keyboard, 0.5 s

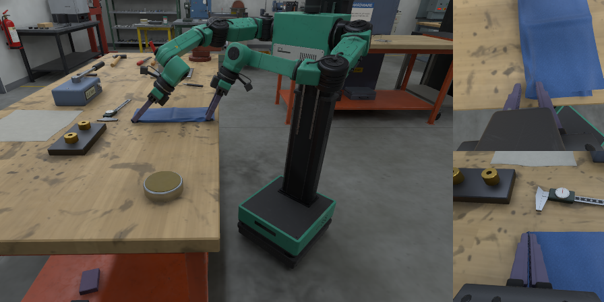R -316 383 907, -68 72 -13, -7 11 99, 2. L -59 372 920, -43 90 -3, -6 1 100, 26. Camera 1280, 1 49 87, 100 -1 0

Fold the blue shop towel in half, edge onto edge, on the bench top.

L> r18
